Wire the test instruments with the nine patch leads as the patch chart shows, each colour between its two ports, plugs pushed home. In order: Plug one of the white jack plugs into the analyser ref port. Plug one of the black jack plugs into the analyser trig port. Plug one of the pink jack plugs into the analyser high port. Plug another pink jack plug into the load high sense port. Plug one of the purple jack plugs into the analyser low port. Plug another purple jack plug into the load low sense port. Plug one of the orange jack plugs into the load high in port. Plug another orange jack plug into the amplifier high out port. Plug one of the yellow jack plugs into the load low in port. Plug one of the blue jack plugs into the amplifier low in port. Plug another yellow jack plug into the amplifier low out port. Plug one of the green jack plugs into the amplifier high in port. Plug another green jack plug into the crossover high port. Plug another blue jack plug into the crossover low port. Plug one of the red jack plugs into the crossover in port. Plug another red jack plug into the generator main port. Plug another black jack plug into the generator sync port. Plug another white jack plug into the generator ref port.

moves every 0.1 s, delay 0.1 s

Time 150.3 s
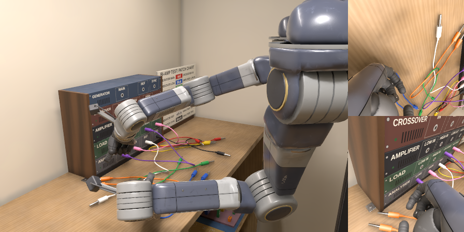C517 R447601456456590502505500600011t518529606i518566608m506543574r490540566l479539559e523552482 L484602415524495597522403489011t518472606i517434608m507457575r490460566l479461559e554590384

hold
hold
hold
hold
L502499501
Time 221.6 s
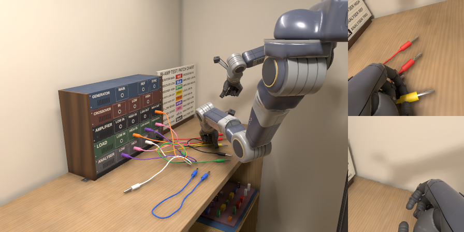C517 R562580583465590525558500581012t517528607i517566608m507544574r490541566l479539559e637511556 L548628540526596501506500400000t517465605i519443607m506457564r490459557l479459552e557583439

L498476499t502486493i503514492m500499499l500499499
L497463499500496498500t502490496i502510495m500499499r500499499
L496455498500491496500t501494497i501507496r500499499l500499499
L497455498500488495500t501493497i501508496
L498458497499485494500t501491495i502510494r500498499e506494508
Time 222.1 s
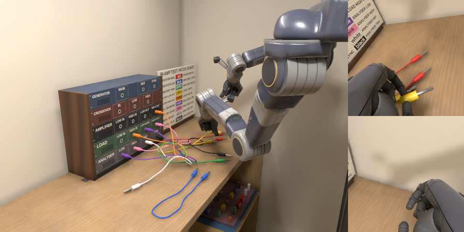C517 R562580583465590525558500581012t517528607i517566608m507544574r490541566l479539559e637511556 L546611539530595504515500401002t518466606i518442608m506455562r490458556l478458551e557582440

L498459497499484493500t502489495i503512493e507493509
L499459498499484493500t501491496i502511494
L499460498499484493500t501492496i500510494
L498460497499484493500t502491496i497510494
L496460495499484493500t503489495i502512493
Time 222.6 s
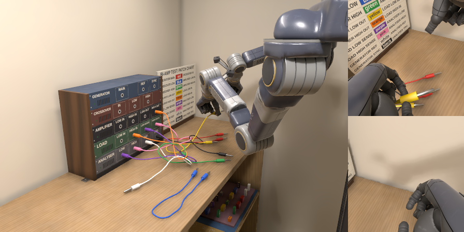C517 R562580583465590525558500581012t517528607i517566608m507544574r490541566l479539559e637511556 L546588539540591513544494410002t517465606i519443608m506455562r490456555l478458550e560579444

R500499498 L495460494500485493500t502491496i501510494
R496499493497499502500 L494461493500485493500t502492496
R491498486493498504500 L492462492499484493500t501493497i500508495
R487497480490497506500 L491463491499484493500
R484497476488496508500e503505499 L489464489499484493500i502508496
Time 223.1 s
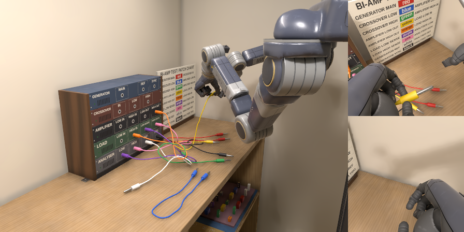C517 R559580579461590518556508582012t517528607i517566608m507544574r490541566l479539559e637512555 L542567537546585526568485428002t518466606i518443608m506455562r490456555l478458550e562573451

R482498474486496509500e505508500 L484469485499484494500i502509495
R481497474486496509500e503510500 L478474482499484494500i502508496
R481498474486496509500e502512501 L474477480499485493500i501509495e495487509
R481498473486496509500e503515501 L473480478499485493500i501508495
R482498473486496509500e502516501 L472483477499484493500t502491496i502510494
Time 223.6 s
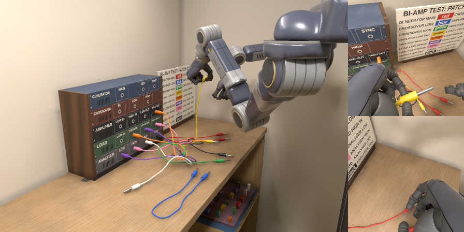C517 R549579566447584494547535581012t517528607i517566608m507544574r490541566l479539559e639517556 L532552529547580538583475450002t518466606i519443608m506455562r490456555l478458550e560565456

R482498473486495509500e499517501 L471489476499484493500t502492497i502509495
R481498474486495509500e499516501 L470495476499484493500
R481499474486496509500e497519500 L469501475499484493500t501493497i500508495
R481498474486496509500e496520500 L469502475499484494500
R481499473486496509500e495520500 L470504475499484494500
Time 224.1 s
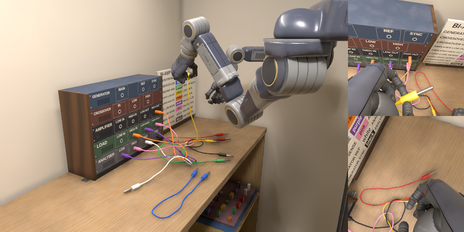C517 R536577549434567466531566569012t517528607i517566608m507544574r490541566l479539559e639526556 L513547516543574553590461481002t518466606i519443608m506455562r490456555l478458550e555562458

R481499472486496509500e495521500 L471509476499484493500
R481498473486496509500 L472512477500485493500i502509495
R481500473486496509500 L475520478499484493500i501508496
R481500473486496509500 L477524480499484493500
R481499473487495509500 L477526481499484494500
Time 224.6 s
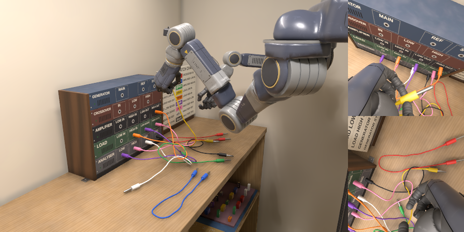C517 R525576533428543445514586549012t517528607i517566608m507544574r490541566l479539559e636538555 L498555504534569564586449509002t518466606i518443608m506455562r490456555l478458550e550565455

R480499473487496509500e489523496 L478527481499484494500
R480500473486496509500e489522495 L478527481499484493500
R481500472486496508500e487525493 L478527482499484493500
R481500472486496508500e486528491 L481529483499484494500
R480500472486496509500e485529489 L483532485499484494500
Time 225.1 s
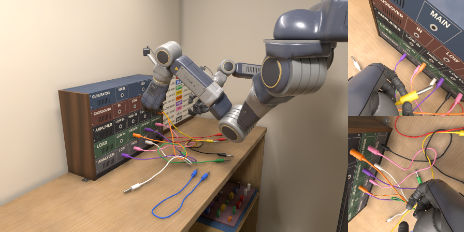C517 R515576520428517433497596528012t517528607i517566608m507544574r490541566l479539559e630552553 L486569496524567571573440532002t518466606i518443608m506455562r490456555l478458550e549571451

R480500472486496509500e484528487 L485533486499484493500
R480500473487496509500e483527486 L486533487499484493500
R481500473487496509500e483526485 L486534487499484493500
R482500474487497508500 L487534488500484494500
R485500479490498506500 L488532492500486495500
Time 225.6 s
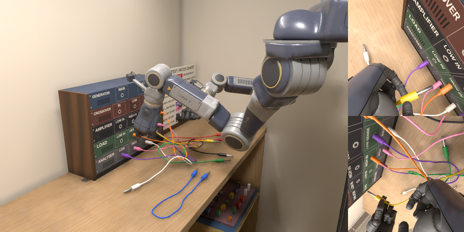C517 R503575503434483426478598498012t517528607i517566608m507544574r490541566l479539559e621567545 L475590488509565575549432554002t518466606i518443608m506455562r490456555l478458550e550576446

R490500485493498504500 L488528497499489495500
R496499492497499503500 L486521501499493497500t501491496i502510494l500501500
L484514506500497499500t501492497i502509495
R501499499500500500500 L484510508t501490496i502511494
R501500498 L486508508t501492497i502509495
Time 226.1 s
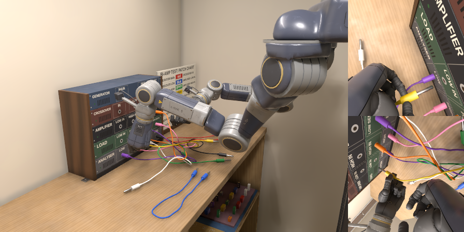C517 R499574498437473427472595489012t517528607i517566608m507544574r490541566l479539559e617573540 L467603489502566575536429561002t518466606i518443608m506455562r490456555l478458551e548576445

L492504504t501493497i502508496
hold
Li501508495
hold
hold
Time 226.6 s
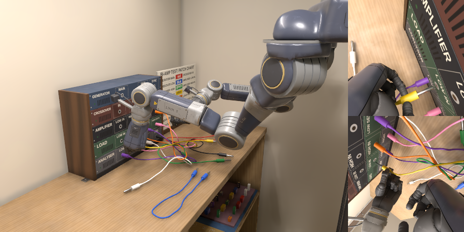C517 R499574498437473427473596488012t517528607i517566608m507544574r490541566l479539559e617573540 L464604491502566575536429561002t518466606i519443608m506455562r490456555l478458550e545575446

hold
L499500500
L498501501
L498502502
L498502502
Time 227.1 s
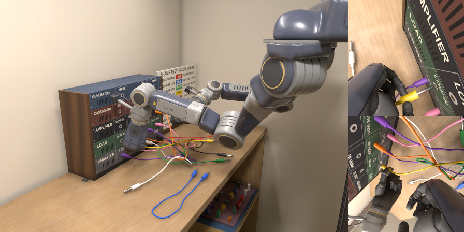C517 R499574498437473427473596488012t517528607i517566608m507544574r490541566l479539559e617573540 L463605492501566575536429561002t518466606i518443608m506455562r490456555l478458550e545574446

L497501502
L496499501
L497498500
L497497499501498501500
L497496498502497503500
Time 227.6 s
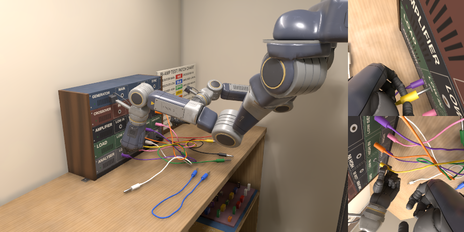C517 R499574498437473427473596488012t517528607i517566608m507544574r490541566l479539559e617573540 L461605493501566576536429561002t518466606i518443608m506455562r490456555l478458550e543573447

L497497499502496504500
L497498500503495504500
L498499501503494504500
L497499501503494505500t501492496i502509495
L497499501502496504500t501490495i502510494
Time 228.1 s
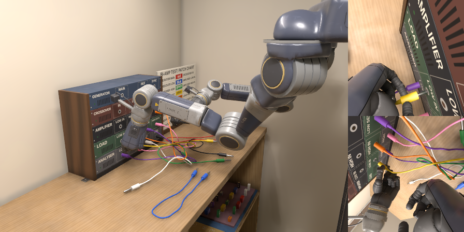C517 R499574498437473427473596488012t517528607i517566608m507544574r490541566l479539559e617573540 L459604494491562578535429561002t518466606i518443608m506455562r490456555l478458550e546575446

Lt501488494i502512493
Lt502487493i503513491
Lt502485492i503515490
L498498500t503484491i504516489
L497498500i503516490
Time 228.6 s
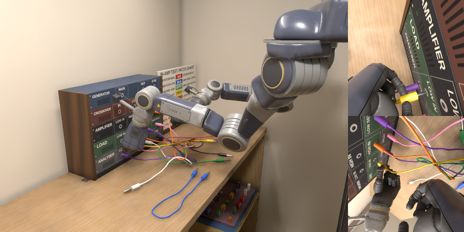C517 R499574498437473427473596488012t517528607i517566608m507544574r490541566l479539559e617573540 L459604494486561578535429561001t517465605i519443607m506455562r490456555l478458550e547576445

L495498501501500501500
L493499503t502484492
L491498504
L489497505
L487497506
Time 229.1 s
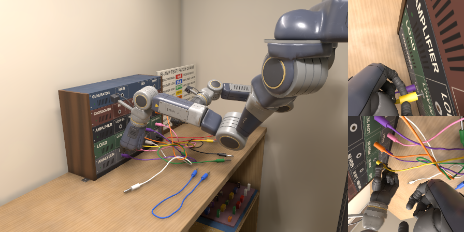C517 R500574498437473427473595489012t517528607i517566608m507544574r490541566l479539559e617573540 L457605495486561578535429561001t516465605i519443607m506455562r490456555l478458550e546575446

L486497507
L488498506501501500500
L492498503
hold
hold
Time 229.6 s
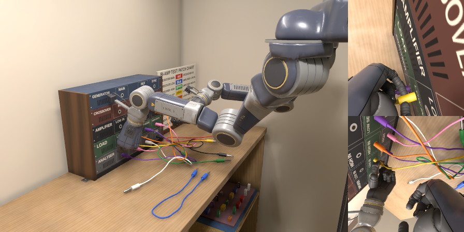C517 R500574498437473427473595489012t517528607i517566608m507544574r490541566l479539559e616573540 L454605497487560579535429561001t515465605i519443607m506455562r490456555l478458550e543573447

hold
L495497501
L497497500t503488494i502513493
Lt501496498i501505498
L497498500t500501500i500499500
L497498500t500502500i500499500
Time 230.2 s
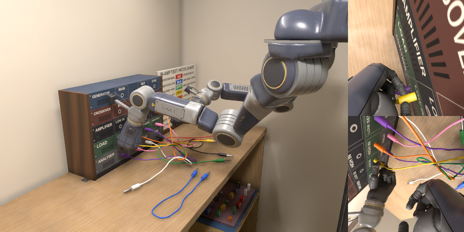C517 R499574498437473427473596488012t517528607i517566608m507544574r490541566l479539559e616573540 L454605497486560579535429561001t515465605i519443607m506455562r490456555l478458550e543573447

Lt501504500i500498500
Lt500505501i500497499
Lt501506501i499494500m500501505r500502504l501501504
Lt502503501i499495500m500502507l500501503
Lm500502508r500502507l501502506
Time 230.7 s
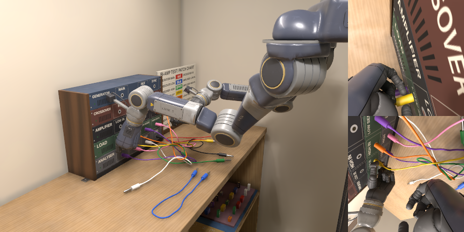C517 R499574498437473427473596488012t517528607i517566608m507544574r490541566l479539559e617573540 L453604497486560579536429560010t515471606i519437607m506455563r490457556l478459551e543573447

Lm500500506r500501503l500501503
Lm500499505
Lm500500502r500500502l500500502
L501499498m500500503
L501493491
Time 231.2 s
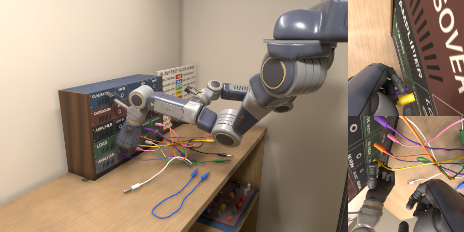C517 R499574498437473427473596488012t517528607i517566608m507544574r490541566l479539559e617573540 L453604497486560579536429560012t517472606i518434608m506457572r490459562l478461557e543573447

L502485483500501501500r500500502l501500502
L508479481499506504500
L514478483498511506500
L517478486497514507500r500501501
L517479489497515508500
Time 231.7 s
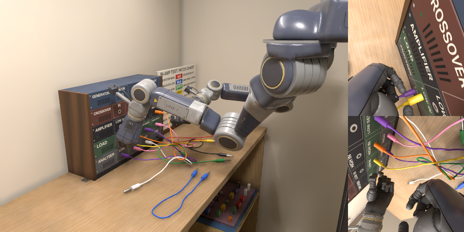C517 R499574498437473427473596488012t517528607i517566608m507544574r490541566l479539559e617573540 L456597490489560579542431559012t517472606i518434608m506457575r490459565l479461559e545576445

L517483490497515508500
L518489489497515507500e509508493
L520497489497515508500
L522504489497514508500
L523509489497514508500
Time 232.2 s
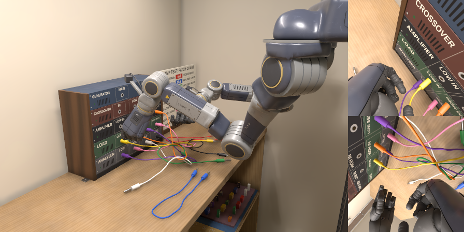C517 R499574498437473427473596488012t517528607i517566608m507544574r490541566l479539559e617573540 L467589484503565576569444545012t517472606i518434608m506457575r490460566l479461560e551581440

L523511489498515508500
L523511489498515507500
L523511489497515507500
L522511490497515508500
L523511490497514508500
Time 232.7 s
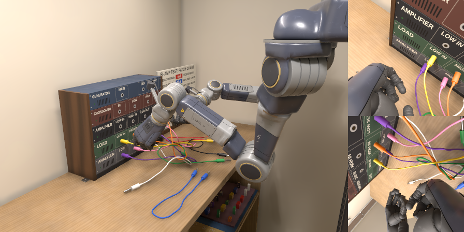C517 R499574498437473427473596488012t517528607i517566608m507544574r490541566l479539559e617573540 L480595478513570570587458526012t517472606i518434608m506457575r490460566l479461560e559592425

L523511489497514507500
L524510489498515507500
L523510489498515508500
L524511490497514508500
L524511490497514508500
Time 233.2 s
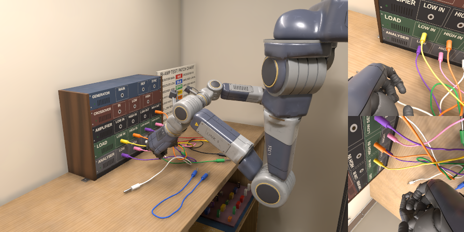C517 R499574498437473427473596488012t517528607i517566608m507544574r490541566l479539559e617573540 L492601473520576562596472504012t517472606i518434608m506457575r490460566l479461560e565598405

L524511490497515507500
L523511489497515507500
L523511490498514508500
L524511490498514508500
L524511489497515508500
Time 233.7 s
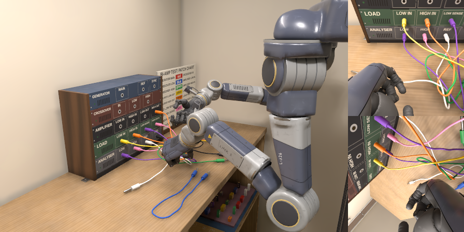C517 R499574498437473427473596488012t517528607i517566608m507544574r490541566l479539559e616573540 L507608467523583550596487476012t517472606i518434608m506457575r490460566l479461560e568597381

L524511490497514507500
L522510491498513507500e496488467
L518508493498511505500e495490474
L512505495499508504500
L507503497
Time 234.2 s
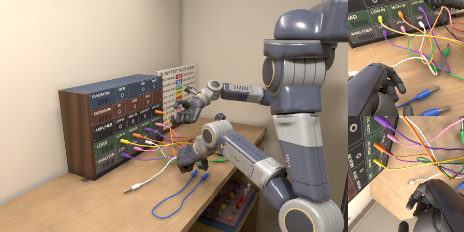C517 R499574498437473427473596489012t517528607i517566608m507544574r490541566l479539559e616573540 L519614461523589539588498452012t517472606i518434608m506457575r490460566l479461560e567592362

L503501498
hold
hold
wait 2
L501500500
L501500501
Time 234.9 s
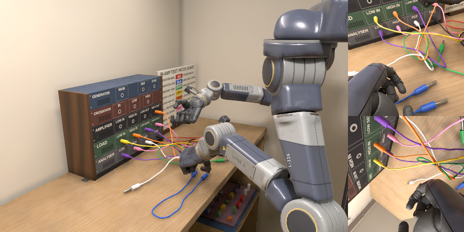C517 R499574498437473427473596489012t517528607i517566608m507544574r490541566l479539559e616573540 L520615461523589539586500450012t517472606i518434608m506457575r490460566l479461560e567590360

hold
hold
hold
L505505503
L510512507499501501500
L513517509
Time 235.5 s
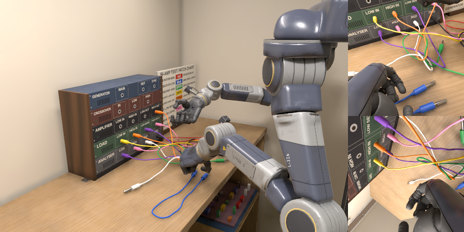C517 R499574498437473427473596489012t517528607i517566608m507544574r490541566l479539559e616573540 L521616462523589539586500450012t517472606i518434608m506457575r490460566l479461560e566590360

L514518511
L511517508
L506515503500501500500
L503512500
L501509500500500500500
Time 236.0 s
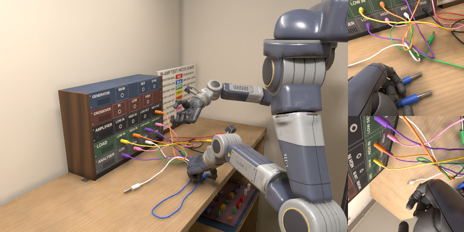C517 R499574498437473427473596489012t517528607i517566608m507544574r490541566l479539559e616573540 L526626466523590537586500448012t517472606i518434608m506457575r490460566l479461560e566590360

L500507499
hold
Lt500496500i500504500
Li500505500
hold
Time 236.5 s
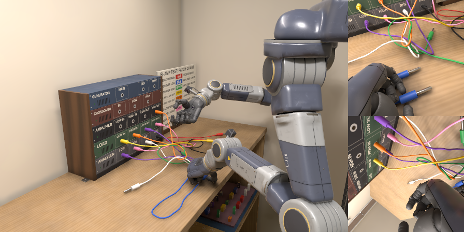C517 R499574498437473427473596489012t517528607i517566608m507544574r490541566l479539559e616573540 L527628466523590537586500448011t517472606i518435608m506457575r490460566l479461560e566590360

Lt500497500i501505500
hold
Lt500498501i501504501
Lt500499499i500502499m500500499
Lt500493496i501508495m500500497r500499498l500500498
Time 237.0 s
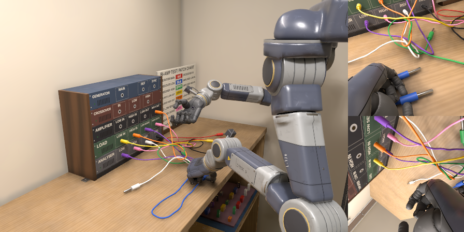C517 R499574498437473427473596489012t517528607i517566608m507544574r490541566l479539559e616573540 L527628466523590537586500448003t518467606i519441608m506457575r490460566l479461560e566590360

Lt501486492i502513491r500500497
Lt502485492i503514491m500500497l501500497
Lt501486494i501514493m500500497r500500497
Lt502485493i501515492m500500497r500500497l501499498
Lt501487494i501513494m500500497l500500498
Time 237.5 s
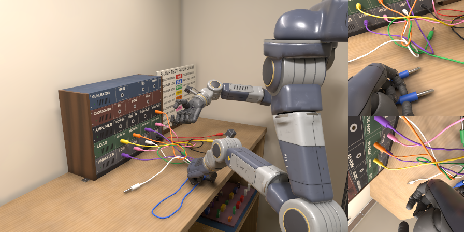C517 R499574498437473427473596489012t517528607i517566608m507544574r490541566l479539559e616573540 L527628466523590537586500448001t518466605i520443606m507457571r491460563l479461557e566590360

Lt502485492i502515491m500500497r499500497l500500498
Lt502484491m500500497l500500498
L501499499m500500497r500499497l500499498
L500490498m500500497l500499498
L500477497t502486492i503513492m500499498r500499498l500499498
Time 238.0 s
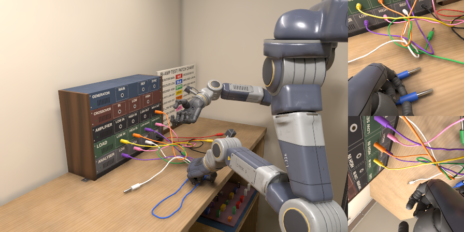C517 R499574498437473427473596489012t517528607i517566608m507544574r490541566l479539559e616573540 L527628466523590537586500448001t518465605i519443607m507457566r490460559l479460553e566590360

L499463497501497498500t501490495i502509495m500499498l500499498e499504507
L498455496501493495500t501494497i501506497r499499498e500507516
L498452497501490492500t501493496i501507496m500499499l500499499e502511526
L499452499502488490500t501491495i502509495r500498499
L500453499502486489500t501489494i502511494
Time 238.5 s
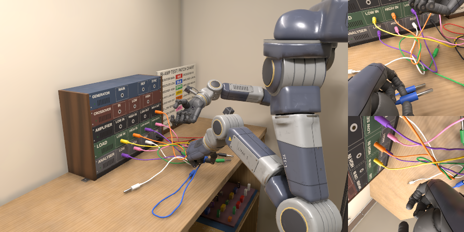C517 R499574498437473427473596489012t517528607i517566608m507544574r490541566l479539559e616573540 L526608465525588541590494457002t518466606i518443607m507455563r490458556l478458551e566593366

L499454499501486489500t501487493i502513493
L498454499501487489500t502486492i503514492
L498456500502487490500t502484491i502515490
L499469500501491493500i500515490
L500484499500495496500
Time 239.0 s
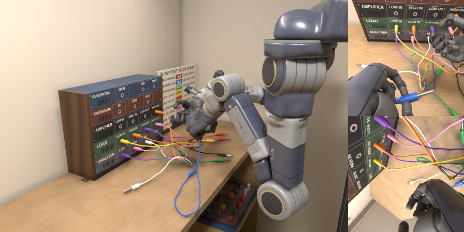C517 R499574498437473427473596488012t517528607i517566608m507544574r490541566l479539559e616573540 L525582465530580552595477480001t517465606i519443607m507455563r490457556l478458551e565598398

L499490499500497498500t502486492i502513492
L499490499501498498500t502490495i502509495
L497489500501497498500t502494497i501506497e500495524
L492484502502496501500e513488540
L495486501501497500500i500507497e534478553
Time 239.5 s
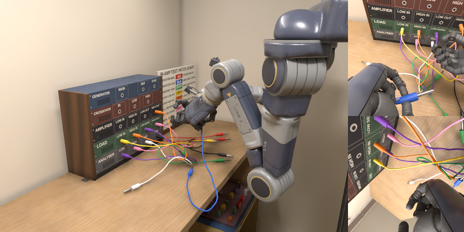C517 R499574498437473427473596489012t517528607i517566608m507544574r490541566l479539559e617573540 L524575466531578555595472487002t518466606i520443607m507455563r490457556l478458551e564596413

L504495499499498496500t501492496i501508496e545471551
L505496499499498496500t501491495i502510495e537470541
L502492498499497497500t501488493i502512493e526469537
L497483499500495496500t501489494e517459545
L494474501501492494500t501493496i500507496e511445552
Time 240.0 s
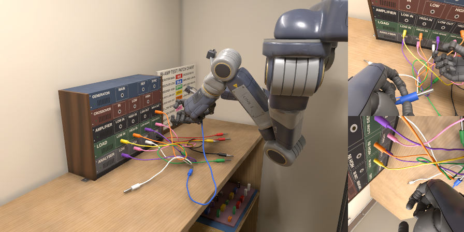C517 R499574498437473427473595488012t517528607i517566608m507544574r490541566l479539559e617573540 L523570466531576557594468492002t518466606i520443608m507455562r490457556l478458551e582581438

L491468503501490492500t501491496i501509496e505437550
L484466505501488491500t501489494i502510494e497433543
L476467507502486490500t501488493i502512493e492431534
L469473509502486490500t502486492i503514491e490433525
L465481511502486490500t502484491i502515490e490439517
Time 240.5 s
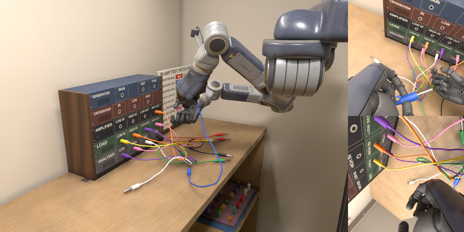C517 R499574498437473427473595488012t517528607i517566608m507544574r490541566l479539559e616573540 L516553469531569565588453509002t518465606i519443608m507455563r490457556l478458551e583547463

L463492513502486490500e487446510
R500499499 L461503514502486490500e483457506
L462513514502485490500e477478504
L464520513502485490500e472494503
L466527512502485490500
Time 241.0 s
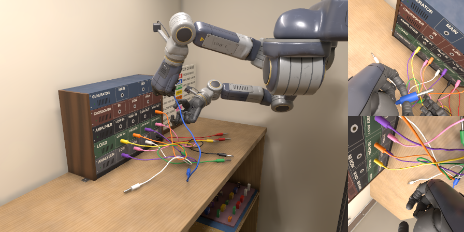C517 R499574498437473427473596488012t517528607i517566608m507544574r490541566l479539559e616573540 L495550478525561575571436529001t518465606i520443607m507455563r490457556l478458551e573520468

L469531511502485490500
L473535509502486490500
L477539508502486490500e477520499
L481541506502485490500e483519499
L485542504502486490500
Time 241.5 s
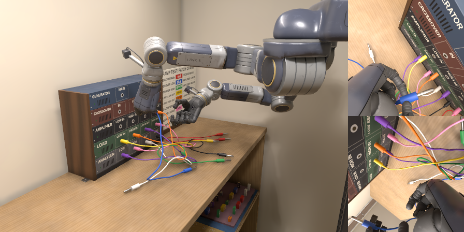C517 R499574498437473427473596488012t517528607i517566608m507544574r490541566l479539559e617573540 L478568485516554582547422542001t518465606i520443607m507455563r490457556l478458551e559525469

L488537504502488492500
L488530504501491494500
L486522506501495497500
L485515507500498499500
L485510507
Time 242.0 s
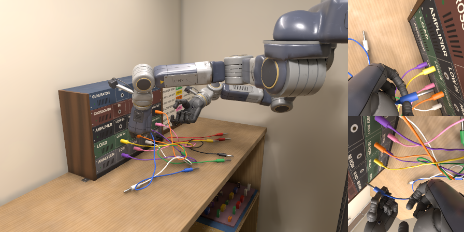C517 R499574498437473427473596489012t517528607i517566608m507544574r490541566l479539559e616573541 L470585488508551586528416547001t518465606i520443607m507455563r490457556l478458551e551532468

L487507506t503484491i502515491
L493503503t503489494i501511494
Lt502494497i500506497m500500499
hold
hold
